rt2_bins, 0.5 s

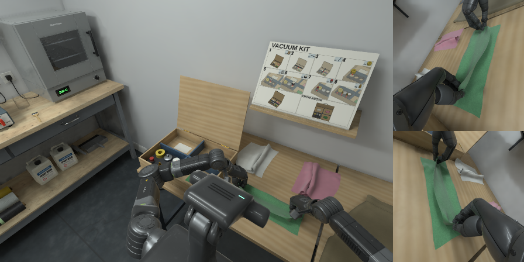R 536 -126 42, 0 0 -100, 70 71 0, 0, tips 15 39 125, 22 52 126, 4 51 126, -12 47 121, -28 49 110. L 540 138 40, -1 0 -100, -71 70 1, 0, tips 17 -43 124, 21 -57 125, 5 -50 127, -13 -47 122, -27 -49 109. Base. Camera -95 -133 903, 62 50 -60, 59 -81 -6

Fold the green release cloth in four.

0 124 128 122 128 128 128 255 128 128 128 128 128 128 128 128 128 128 128 128 128 128 128 124 128 120 128 128 128 255 128 128 128 128 128 128 128 128 128 128 128 128 128 128 128 128 128 128
